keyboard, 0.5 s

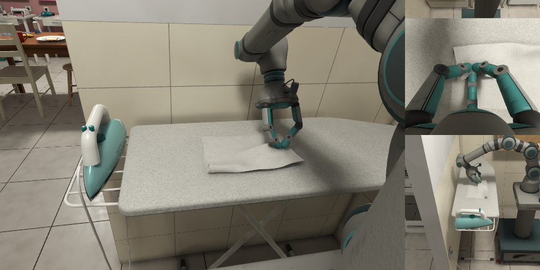R 242 379 580, 10 82 -57, -92 29 26, 2, tips 0 -12 176, 8 4 175, -10 5 176. Camera 1294, 2 52 85, 100 -4 0

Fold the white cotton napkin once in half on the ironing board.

> a13 f8 w64 i9 j2 x2
